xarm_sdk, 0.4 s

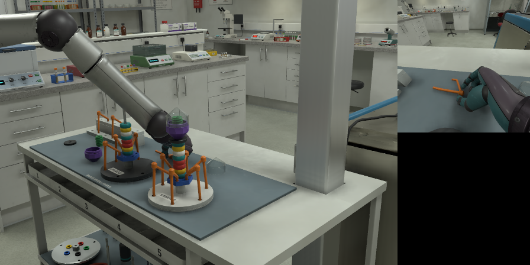R 642 -236 26, 10 61 -79, 99 -15 1, 10, tips 15 29 124, 16 65 125, 6 43 74, -10 40 66, -22 39 59. Base. Camera -159 -1251 486, 64 71 -29, 73 -68 -3
arm.set_servo_cartesian([642.1, -236.4, 25.6, 179.3, -37.9, 81.6])
arm.set_gripper_position(90)
arm.move_thumb(15.2, 28.7, 123.8)
arm.move_index(15.7, 64.5, 124.6)
arm.move_middle(6.3, 43.3, 73.8)
arm.move_ring(-10.3, 40.2, 65.6)
arm.move_little(-21.7, 39.3, 59.1)
base.move(0.0, 0.0, 0.0)

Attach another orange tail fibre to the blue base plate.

arm.set_servo_cartesian([642.2, -236.3, 22.2, 179.2, -38.0, 81.6])
arm.set_gripper_position(72)
arm.move_thumb(14.3, 30.4, 123.9)
arm.move_index(14.9, 62.4, 125.0)
arm.move_middle(6.3, 43.3, 74.1)
arm.move_ring(-10.5, 40.2, 65.8)
arm.move_little(-21.5, 39.3, 59.1)
base.move(0.0, -0.1, 0.0)
